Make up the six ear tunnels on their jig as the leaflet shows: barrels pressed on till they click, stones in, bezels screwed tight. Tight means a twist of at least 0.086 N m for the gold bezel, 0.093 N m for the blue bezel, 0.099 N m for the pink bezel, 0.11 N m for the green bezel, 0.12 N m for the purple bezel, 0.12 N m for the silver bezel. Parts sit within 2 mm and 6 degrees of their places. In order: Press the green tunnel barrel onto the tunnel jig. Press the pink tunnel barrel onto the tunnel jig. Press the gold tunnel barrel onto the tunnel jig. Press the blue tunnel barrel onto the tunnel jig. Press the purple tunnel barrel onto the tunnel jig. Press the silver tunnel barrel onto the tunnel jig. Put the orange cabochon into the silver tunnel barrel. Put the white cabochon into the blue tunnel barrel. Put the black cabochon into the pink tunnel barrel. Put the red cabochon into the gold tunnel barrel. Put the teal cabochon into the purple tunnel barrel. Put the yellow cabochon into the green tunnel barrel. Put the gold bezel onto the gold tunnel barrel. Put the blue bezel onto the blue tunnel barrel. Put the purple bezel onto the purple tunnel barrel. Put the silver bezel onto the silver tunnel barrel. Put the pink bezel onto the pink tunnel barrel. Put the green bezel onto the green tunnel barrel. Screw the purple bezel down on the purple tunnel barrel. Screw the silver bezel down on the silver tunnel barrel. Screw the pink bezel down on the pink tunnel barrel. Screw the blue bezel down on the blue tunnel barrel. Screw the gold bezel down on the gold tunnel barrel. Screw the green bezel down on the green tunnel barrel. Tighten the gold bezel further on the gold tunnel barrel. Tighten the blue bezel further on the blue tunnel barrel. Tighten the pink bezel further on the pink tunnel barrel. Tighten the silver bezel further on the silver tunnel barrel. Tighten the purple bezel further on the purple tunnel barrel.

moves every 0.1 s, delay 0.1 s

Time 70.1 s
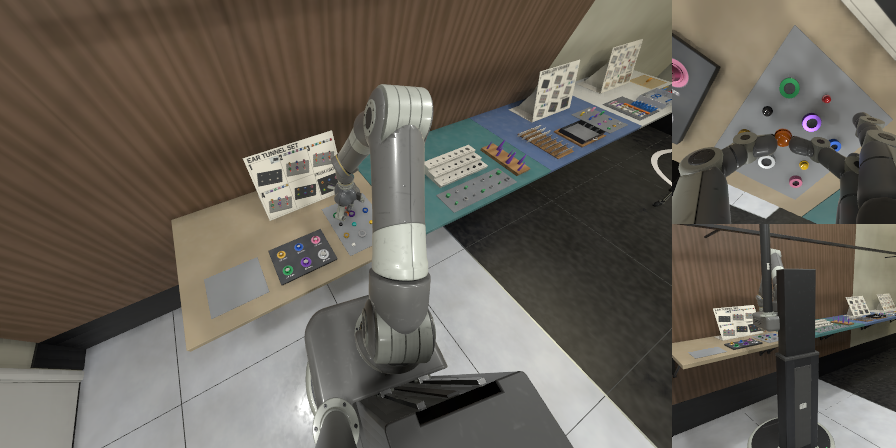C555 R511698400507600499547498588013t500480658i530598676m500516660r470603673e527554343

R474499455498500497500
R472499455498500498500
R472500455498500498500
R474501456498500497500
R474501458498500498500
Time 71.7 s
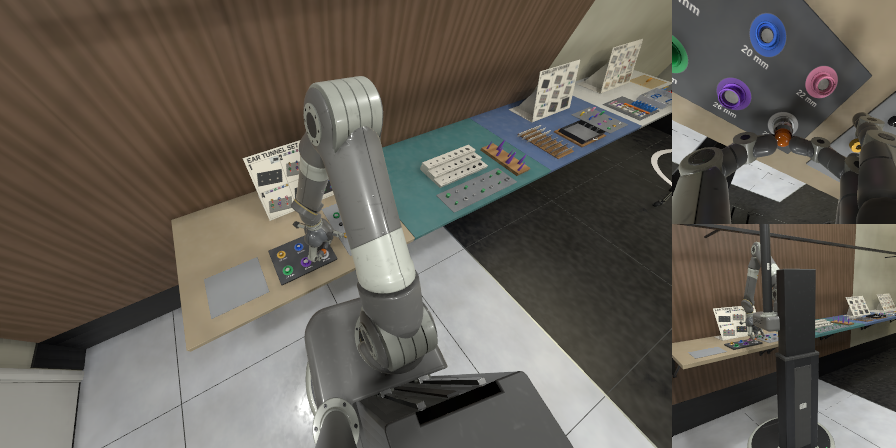C555 R487704358515599494548498588013t500480658i530598676m500516660r470603673e502546330

R501504499
R500504500
hold
R499501500
R498501501
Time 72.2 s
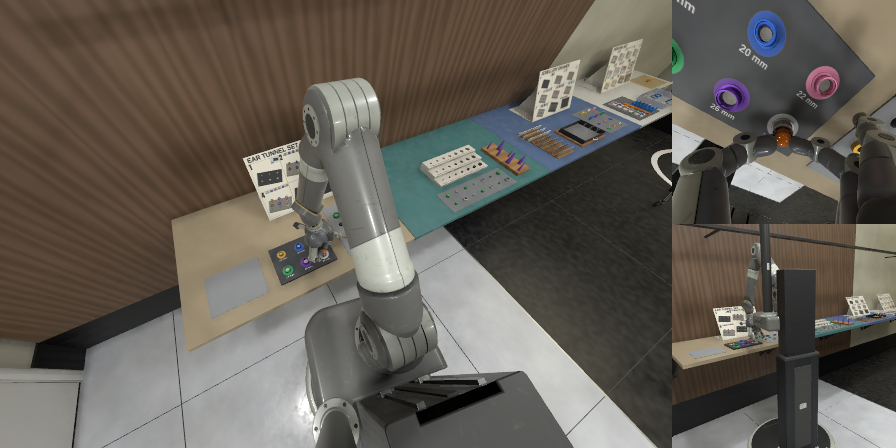C555 R487705358515599494548498588013t500480658i530598676m500516660r470603673e501547331

R498501501501500502500
R499501500502500505500
R500501500504500507500
R501502500505500508500
R501502500504500507500
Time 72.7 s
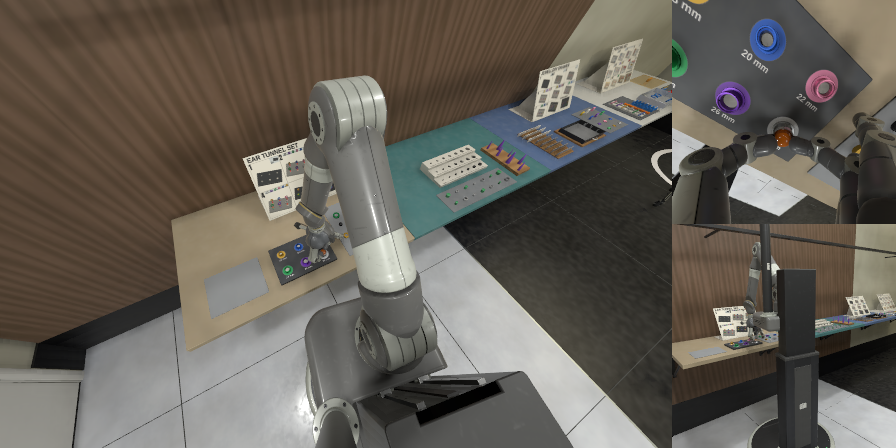C555 R486706358507600498548498588013t500480658i530598676m500516660r470603673e503546331

R500501500502500505500
R500501499
R501501500t500503499m500496498r500504498
Rt500501499m500498499r500501499
R501500499t500499500m500501500r500501500
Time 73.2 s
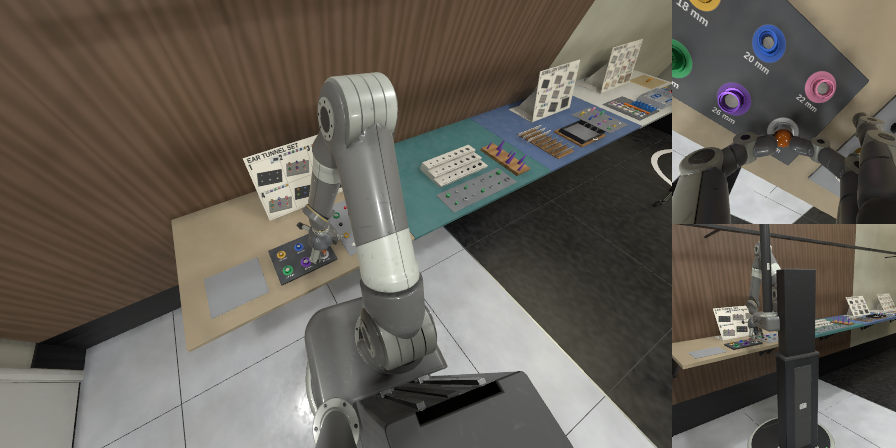C555 R487707358501600501548498588013t500480658i530598676m500516660r470605673e507544331

Rt500497500m500502500r500499501
Rt500496500m500504500r500496503
Rt500495500m500505500
Rt500494500i500513492m500508500r500510493
Ri500515491r500510493
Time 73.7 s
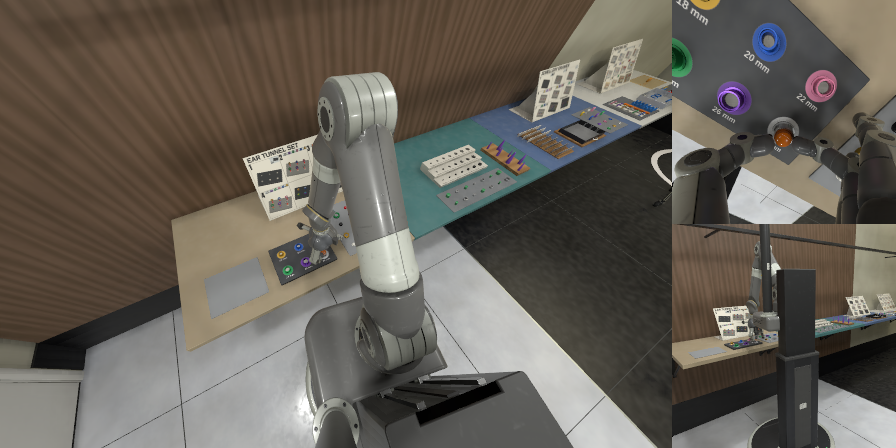C555 R487707358501600501548499588021t500476658i530598676m500520660r470600675e507544331

Ri500516490r500518487
Rt500499500i500514490r500512491
R500499500i500511491r500511492
R500496500i500509492r500514488
R500493500r500512490
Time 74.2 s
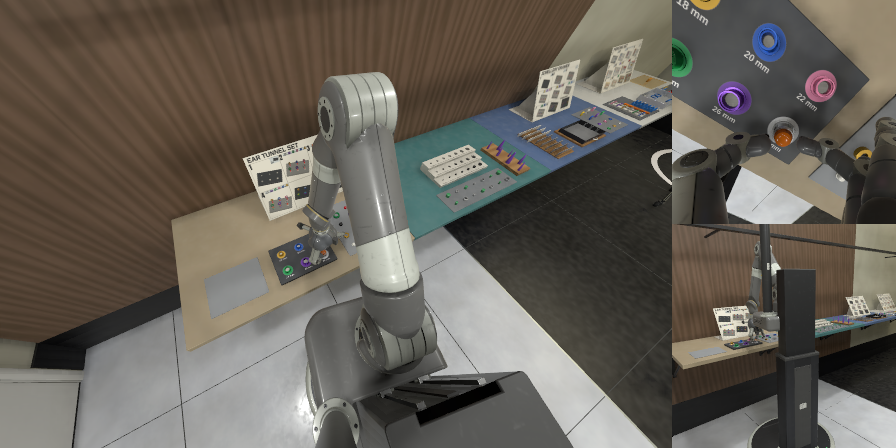C555 R487706358501600501548499588030t500472658i530620661m500526660r470615666e507544330

R500489500
R502486501500499500500
R511486505500496500500r500502498
R522488509500492500500t500504500m500495500
R534493514500487500500t500505500i500501500
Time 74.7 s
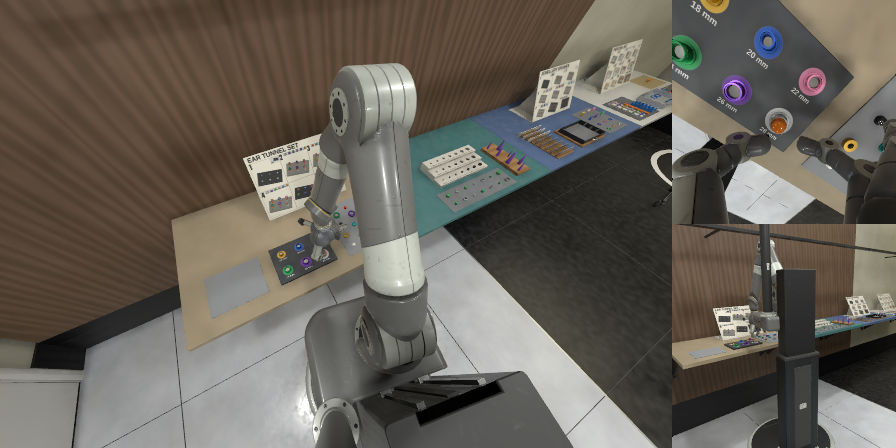C555 R490700360501600502544498590030t500472658i530624657m500526660r470624657e512540327

R541497517500484500500m500495500
R545500518500483500500t500504500m500496500
R544503518500483500500
R537509516500485500500t500499499m500498499
R529515513500489500500t500501499i500496503m500495498r500496503
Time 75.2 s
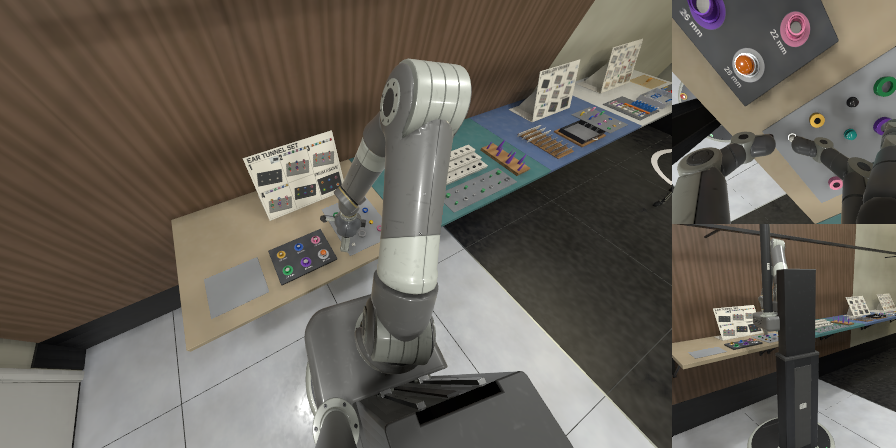C555 R513699369500600502514498599018t500478658i530625657m500519660r470625657e530540329

R516517507500494500500t500499499i500499500m500498499r500499500
R506516502t500502499i500497502m500496498r500498502
R502511500t500502501i500503498m500502501r500503498
R502506500
Rt500501501
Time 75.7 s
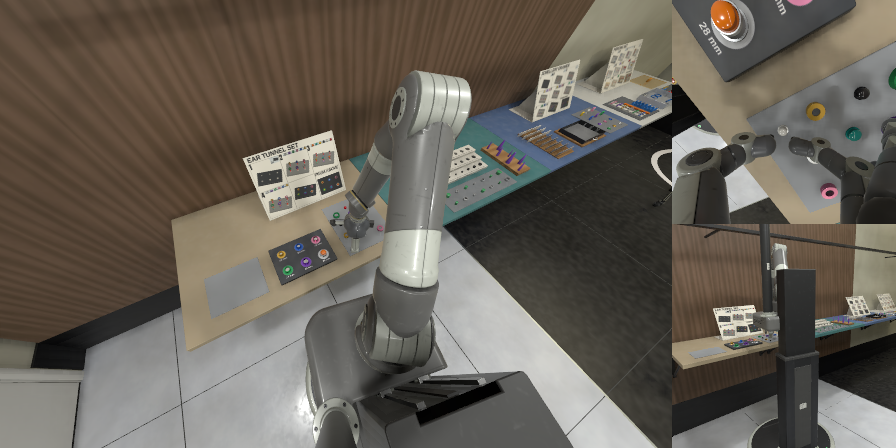C555 R519707371500600502506498600015t500479657i530624657m500516659r470624657e536546336

R501501500
hold
hold
R499505499500500499500
R498509499
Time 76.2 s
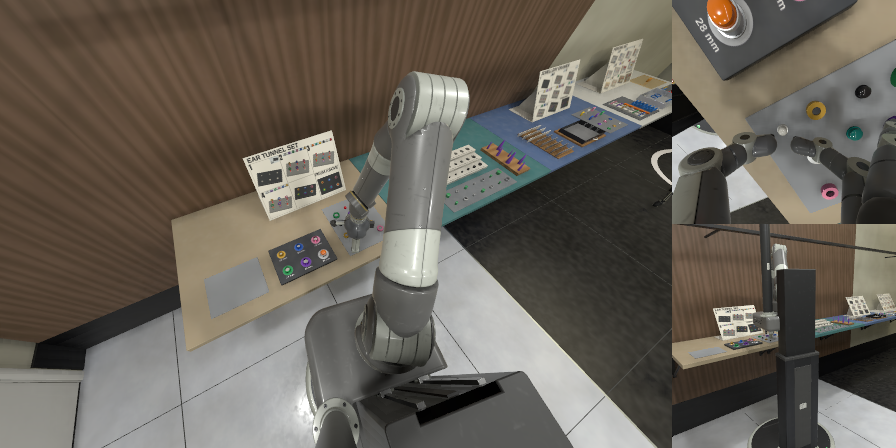C555 R520708371500600502506498600016t500479658i530625657m500518660r470625657e536547336

R498511500
R500511500t500505500m500496500
R500508500m500495500
R500503500t500505500m500495500
Rt500504500m500495500
